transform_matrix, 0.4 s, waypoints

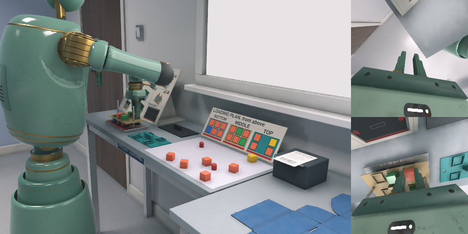R 415 -14 65, -1 0 -100, 1 -100 0, 24. L 402 401 156, 1 0 -100, -77 -64 -1, 20. Base. Camera -283 -1366 441, 55 80 -25, 83 -56 0
right matrix: 1.000 0.011 -0.008 0.415 0.011 -1.000 -0.001 -0.014 -0.008 0.001 -1.000 0.065; gripper: 0.024
left matrix: 0.643 -0.765 0.011 0.402 -0.765 -0.644 -0.003 0.401 0.009 -0.006 -1.000 0.156; gripper: 0.020
base: 0.000 0.000 0.000

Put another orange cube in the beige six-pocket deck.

right matrix: 1.000 0.011 -0.008 0.415 0.011 -1.000 -0.001 -0.015 -0.008 0.001 -1.000 0.064; gripper: 0.039
left matrix: 0.643 -0.765 0.011 0.402 -0.765 -0.643 -0.002 0.401 0.009 -0.007 -1.000 0.156
base: 0.000 0.001 0.000
